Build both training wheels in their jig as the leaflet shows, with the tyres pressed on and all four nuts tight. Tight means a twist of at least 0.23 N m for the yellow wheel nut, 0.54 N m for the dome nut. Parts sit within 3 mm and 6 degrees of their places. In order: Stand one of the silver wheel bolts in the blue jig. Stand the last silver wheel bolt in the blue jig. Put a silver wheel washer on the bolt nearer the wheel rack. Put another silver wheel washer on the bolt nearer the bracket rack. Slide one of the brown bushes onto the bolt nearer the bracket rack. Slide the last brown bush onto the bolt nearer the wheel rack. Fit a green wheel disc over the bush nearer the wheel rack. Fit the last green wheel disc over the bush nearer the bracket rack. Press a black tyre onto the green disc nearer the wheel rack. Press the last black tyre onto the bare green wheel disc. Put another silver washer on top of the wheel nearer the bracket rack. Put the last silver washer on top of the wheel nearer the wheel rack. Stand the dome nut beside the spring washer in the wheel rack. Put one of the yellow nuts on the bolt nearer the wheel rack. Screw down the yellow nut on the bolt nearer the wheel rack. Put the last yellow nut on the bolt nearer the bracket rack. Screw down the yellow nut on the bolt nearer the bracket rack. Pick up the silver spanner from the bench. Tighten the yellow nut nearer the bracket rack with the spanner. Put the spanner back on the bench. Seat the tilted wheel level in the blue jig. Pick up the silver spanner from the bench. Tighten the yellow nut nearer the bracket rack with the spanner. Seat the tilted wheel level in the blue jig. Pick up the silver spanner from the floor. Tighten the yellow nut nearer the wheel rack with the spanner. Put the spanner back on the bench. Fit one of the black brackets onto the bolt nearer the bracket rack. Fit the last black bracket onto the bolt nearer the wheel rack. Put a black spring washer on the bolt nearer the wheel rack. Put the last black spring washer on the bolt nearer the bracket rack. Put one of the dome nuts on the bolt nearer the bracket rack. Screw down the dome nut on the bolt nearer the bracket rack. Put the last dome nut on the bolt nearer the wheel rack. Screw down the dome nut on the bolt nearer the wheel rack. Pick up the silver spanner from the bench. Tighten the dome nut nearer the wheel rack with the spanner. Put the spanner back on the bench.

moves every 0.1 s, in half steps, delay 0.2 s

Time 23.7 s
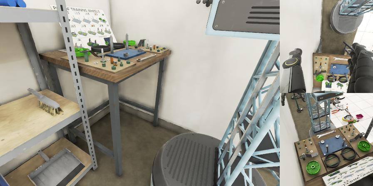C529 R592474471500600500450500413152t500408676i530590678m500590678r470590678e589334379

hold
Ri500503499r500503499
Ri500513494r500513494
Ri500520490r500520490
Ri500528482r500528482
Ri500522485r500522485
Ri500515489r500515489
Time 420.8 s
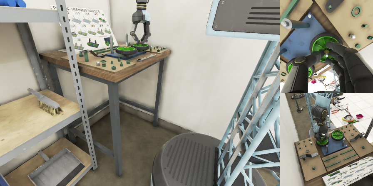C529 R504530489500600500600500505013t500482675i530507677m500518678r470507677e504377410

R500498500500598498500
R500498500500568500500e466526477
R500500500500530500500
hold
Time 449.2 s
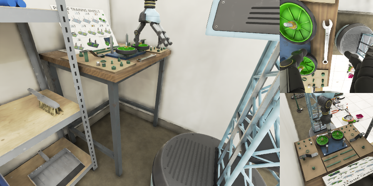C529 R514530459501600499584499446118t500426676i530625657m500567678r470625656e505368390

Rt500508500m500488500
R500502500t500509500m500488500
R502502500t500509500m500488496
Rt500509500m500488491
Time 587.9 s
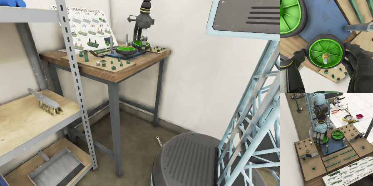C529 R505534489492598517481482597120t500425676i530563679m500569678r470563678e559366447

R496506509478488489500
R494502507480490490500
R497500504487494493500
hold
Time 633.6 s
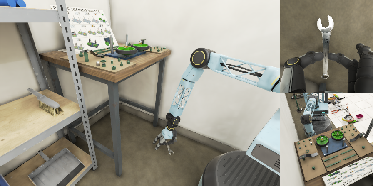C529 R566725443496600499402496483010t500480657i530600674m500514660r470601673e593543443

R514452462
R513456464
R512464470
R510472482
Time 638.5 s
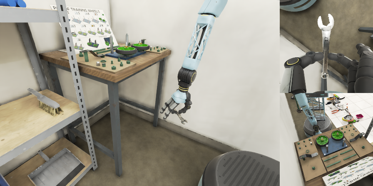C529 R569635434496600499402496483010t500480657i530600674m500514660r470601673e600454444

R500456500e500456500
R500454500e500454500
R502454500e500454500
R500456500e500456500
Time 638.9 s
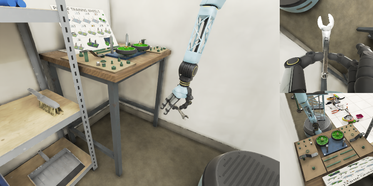C529 R569626434496600499402496483010t500480657i530600674m500514660r470601673e600445444

R500460500e500462500
R500468498e500468502
R500476500e500476502
R500482500e500482502
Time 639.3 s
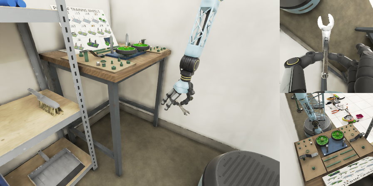C529 R569618434496600499402496483010t500480657i530600674m500514660r470601673e600437444

R500490500
hold
hold
hold
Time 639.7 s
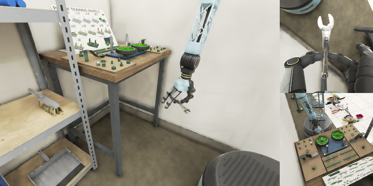C529 R569616434496600499402496483010t500480657i530600674m500514660r470601673e600435444

hold
hold
R506466493500512500500
R509434486500524500500
R512416482500530500500
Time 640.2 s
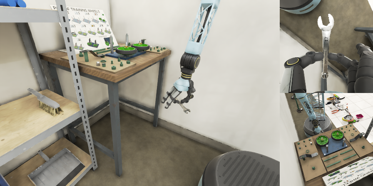C529 R570614433496600499401496485010t500480657i530600674m500514660r470601673e602434445

R512422482500530500500
R509436486500532500500
R510448492500534500500
R507458493498536500500
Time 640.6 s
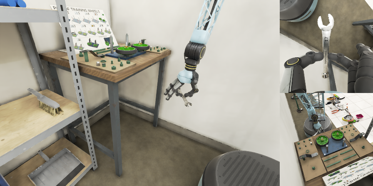C529 R572599430496600501400496507010t500480657i530600674m500514660r470601673e611420445

R507458495498538500500
R510458492498538500500
R509456496500538500500
R507458493500538500500
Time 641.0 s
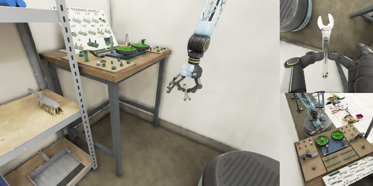C529 R573590429496600501406496533010t500480657i530600674m500514660r470601673e617414445

R507458495500538500500
R507458493498536500500
R509458496500536500500
R507458495500538500500
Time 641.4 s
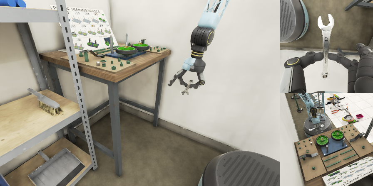C529 R575581428496600502418496557010t500480657i530600674m500514660r470601673e622407443

R509458496500538500500
R507458495498538500500
R506458493498536500500
R505456495500536500500
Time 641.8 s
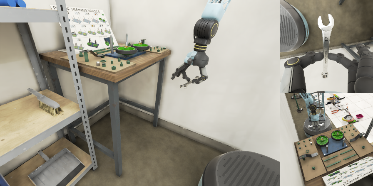C529 R577573427497600503436496577010t500480657i530600674m500514660r470601673e626399440

R507456497500538500500
R509458496500538500500
R507458495500538500500
R507458495498536500500e520466480
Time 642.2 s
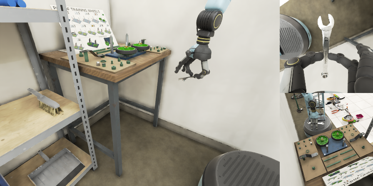C529 R578564426498600504459495591010t500480657i530600674m500514660r470601673e628391436

R509456496498536500500
R511458498500538500500
R507458495500538500500e517464475
R506458493500536500500
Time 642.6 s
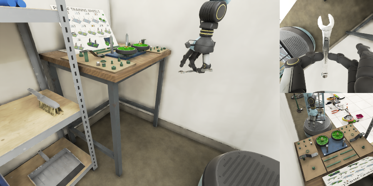C529 R580556426499600504485496599010t500480657i530600674m500514660r470601673e632383431

R509458496498536500500
R507456495498538500500
R507458497500538500500e520466473
R507458495500536500500
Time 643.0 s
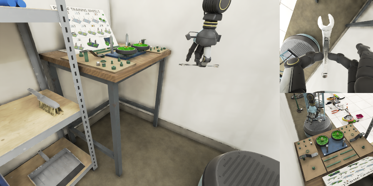C529 R582547424500600504512496599010t500480657i530600674m500514660r470601673e635375425

R507458495500536500500
R507462497500538498500
R506466499500538498500
R506468501500536498500
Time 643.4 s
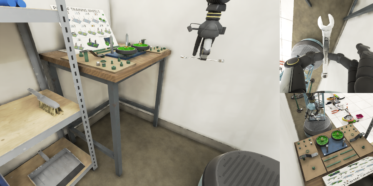C529 R583539424501600504537495593010t500480657i530600674m500514660r470601673e638368419

R506468501500536498500e511478476
R506468499502536498500
R506468501502536498500
R504468501500536500500
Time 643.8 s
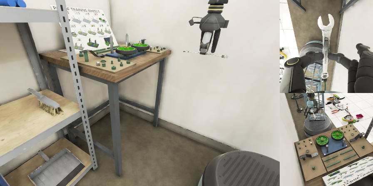C529 R584532424504600505560494580010t500480657i530600674m500514660r470601673e639363413

R504468501500536500500e513480476
R506468501500536498500
R506466501500536498500
R504468501500536498500
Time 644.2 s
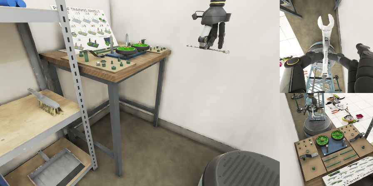C529 R585526424505600504579493561010t500480657i530600674m500514660r470601673e641358407

R506468501500536498500
R506468501500536498500e509484475
R506468501500536498500
R506468501500536498500
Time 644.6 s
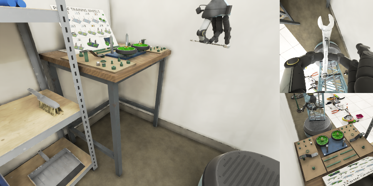C529 R586519424507600503592492539010t500480657i530600674m500514660r470601673e642354401

R506468501500536498500
R506466501500536498500
R508468502498536498500
R508468502498536498500
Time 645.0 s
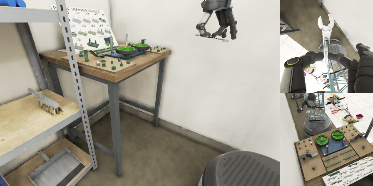C529 R588513424509600502599491514010t500480657i530600674m500514660r470601673e643350395

R506470501498534498500
R504480501500522498500
hold
hold
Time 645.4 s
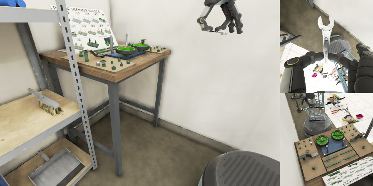C529 R589507424510599499599490492010t500480657i530600674m500514660r470601673e644348389

hold
hold
R500498500 B500500503
B500500513
B500500529
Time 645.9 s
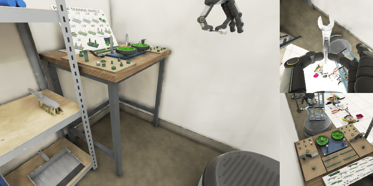C529 R589507424511599499599489491010t500480657i530600674m500514660r470601673e644348389

R498500498 B500500544
B500500556
R498498498 B500500565
R498498498 B500500571
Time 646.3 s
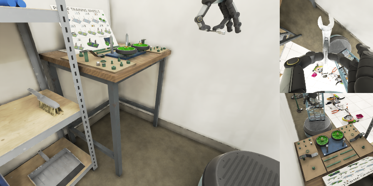C529 R580507417511599500599489500010t500480657i530600674m500514660r470601673e637348387

B500500572
B500500570
B500500563
B500500554
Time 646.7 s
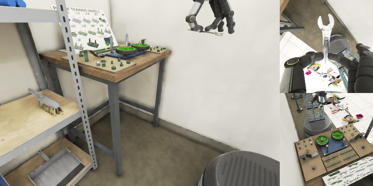C529 R563507398511599502597489520010t500480657i530600674m500514660r470601673e625348380

B500500541
R502498502 B500500527
B501500512
R501500504 B507500502
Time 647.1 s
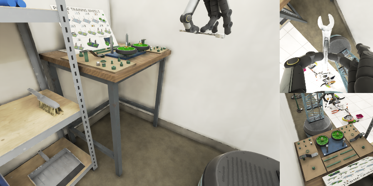C529 R554507383510599504594489533010t500480657i530600674m500514660r470601673e618348374

B518500499
B531500499
B542500499
B552500499
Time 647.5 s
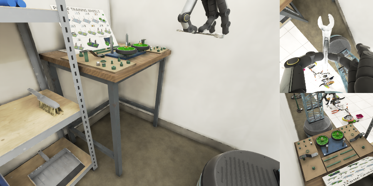C529 R549507384510599504593489534010t500480657i530600674m500514660r470601673e612348377

B560500500
B566500500
B569500500
B570500500
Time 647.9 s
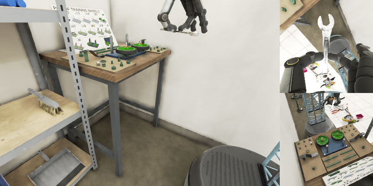C529 R531507395510599504593489534010t500480657i530600674m500514660r470601673e592348389

B568500500
B563500500
R502498498 B557500500
B548500500
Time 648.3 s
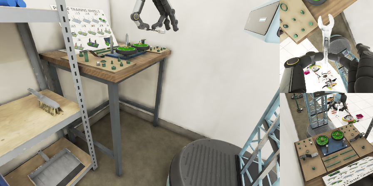C529 R506507409510599504593489534010t500480657i530600674m500514660r470601673e568348402

B538500500
B525500500
B512500500
hold
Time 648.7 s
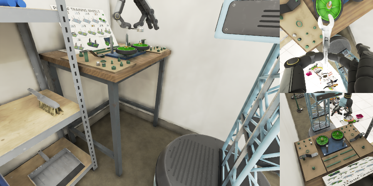C529 R491507418510599503593489534010t500480657i530600674m500514660r470601673e554348410

hold
hold
hold
hold
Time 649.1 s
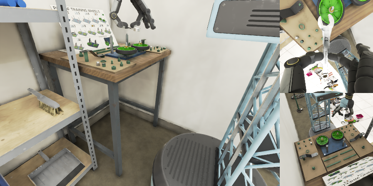C529 R489507419510599504593489534010t500480657i530600674m500514660r470601673e554348411

R514508519500512500500e493500493
R527518540500524498500e486500487
R534524554500530498500e485502493
R534522554500532498500e484504499
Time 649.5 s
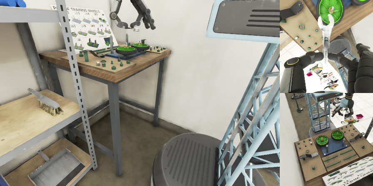C529 R491508421511599503595489529010t500480657i530600674m500514660r470601673e553348410

R534522554500532498500e482506498
R534522552502530498500e476508495
R534524552503530496500e475510495
R534524552501530496500e470510498
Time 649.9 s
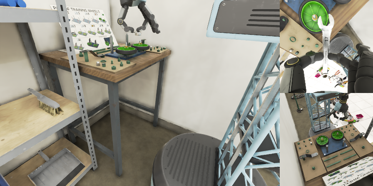C529 R498513432512599500599488508010t500480657i530600674m500514660r470601673e549349410

R531528547500530498500e469514504
R528530542500530498500e467516510
R529534538501532496500
R527534540500530498500e466522518
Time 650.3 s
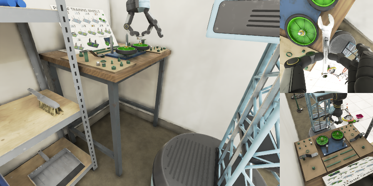C529 R504519442514599497598486486010t500480657i530600674m500514660r470601673e543352411

R529534540500530498500e464524517
R529534540500530498500e466526518
R529536538500530498500e467528522
R527536538500528498500e467530522
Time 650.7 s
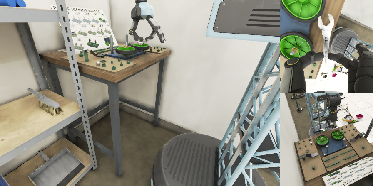C529 R510526450514599493592484465010t500480657i530600674m500514660r470601673e536356415

R517542526500522498500e458534518
R507552516500514500500e448540516
R502560509500508500500
R500558508502508500500
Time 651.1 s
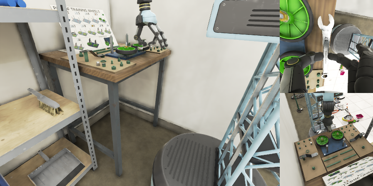C529 R514535456514599490585483449010t500480657i530600674m500514660r470601673e528364420

R501542504
R500522502
R500512500
R500512500
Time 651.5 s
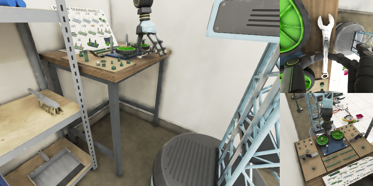C529 R515545458514599490582483445010t500480657i530600674m500514660r470601673e522370425

hold
hold
R500498500
hold
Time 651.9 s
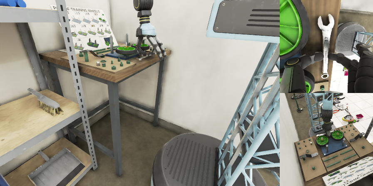C529 R515547458513599490582483446010t500480657i530600674m500514660r470601673e522371425

hold
hold
Rt500505499m500492496r500498501
Rt500505498i500497501r500497501
Ri500496502m500491495r500496502
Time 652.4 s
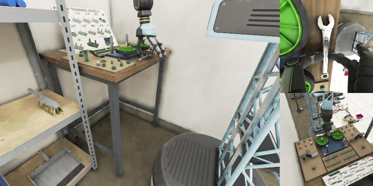C529 R514547458513599490582483446010t500480657i530600674m500514660r470601673e522371425

Ri500496502r500496502
hold
Ri500498501r500498501
hold
hold
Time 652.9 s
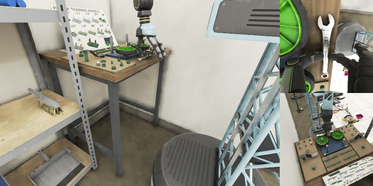C529 R514547458513599490582483446010t500481658i530595676m500514660r470596676e522371425

Rt500507497m500488494
Rt500508496m500488493r500499500
Rm500487493
hold
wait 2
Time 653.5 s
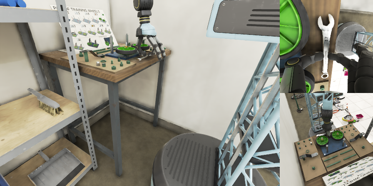C529 R514547458513599490582483446009t500481658i530595676m500513660r470594676e522371425

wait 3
R500484498
R500468498
R501456496
R501456494500498502500
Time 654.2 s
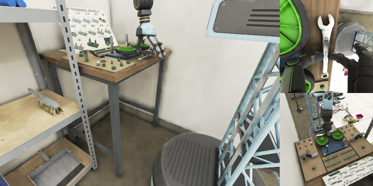C529 R515544458513599490582483446009t500481658i530595676m500513661r470595676e523369424

R499456485500492502500
R498452477500484500500
R494448470500478500500
R494452468500474500500
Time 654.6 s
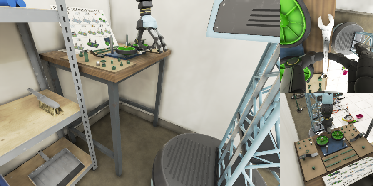C529 R514535455513599491585484450009t500481658i530595676m500513661r470595676e528362417

R501468476500470500500e522476470
R503488484500466498500
R506498489500464498500
R507500487500464500500
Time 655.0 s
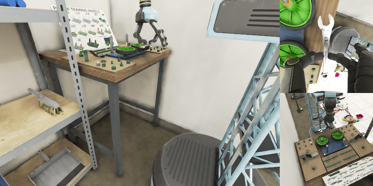C529 R514528450514599494594485469009t500481658i530595676m500513661r470595676e532357410

R509498486500464500500
R509498487500464500500
R507498487500464500500
R508498489500464500500
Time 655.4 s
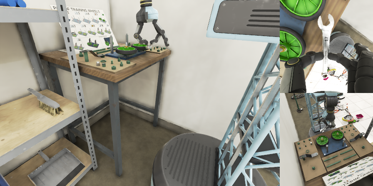C529 R516528448516599498599484494009t500481658i530595676m500513661r470595676e533355408

R508500489500462500500e513494498
R509500487500462500500
R509498487500464500500
R509496486500464500500
